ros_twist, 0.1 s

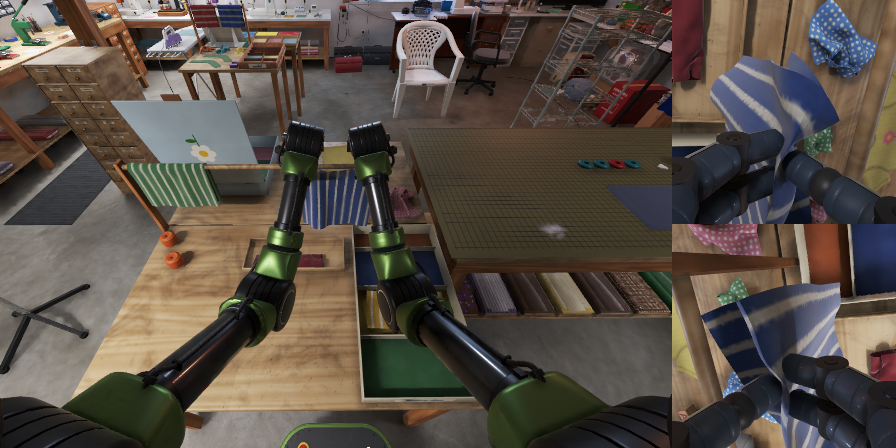R 773 -79 385, 34 -2 -94, -94 7 -34, 0, tips 0 -10 143, 12 7 145, -12 7 145. L 772 76 387, 34 2 -94, 94 6 34, 0, tips 0 8 144, 12 -8 146, -12 -8 145. Base. Head 0 48. Camera 115 0 881, 67 0 -74, 0 -100 0

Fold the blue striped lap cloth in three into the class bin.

right_twist: {linear: {x: -0.066, y: -0.001, z: -0.044}, angular: {x: -0.01, y: 0.26, z: -0.02}}
right_gripper: {position: 0.000}
right_thumb: {thumb_x: 0.000, thumb_y: 0.000, thumb_z: 0.000}
right_index: {index_x: 0.000, index_y: 0.000, index_z: 0.000}
right_middle: {middle_x: 0.000, middle_y: 0.000, middle_z: 0.000}
left_twist: {linear: {x: -0.069, y: -0.002, z: -0.045}, angular: {x: -0.04, y: 0.26, z: 0.02}}
left_gripper: {position: 0.000}
left_thumb: {thumb_x: 0.000, thumb_y: 0.000, thumb_z: 0.000}
left_index: {index_x: 0.000, index_y: 0.000, index_z: 0.000}
left_middle: {middle_x: 0.000, middle_y: 0.000, middle_z: 0.000}
cmd_vel: {linear: {x: 0.000, y: 0.000}, angular: {z: 0.00}}
head: {pan: 0.00, tilt: 0.00}
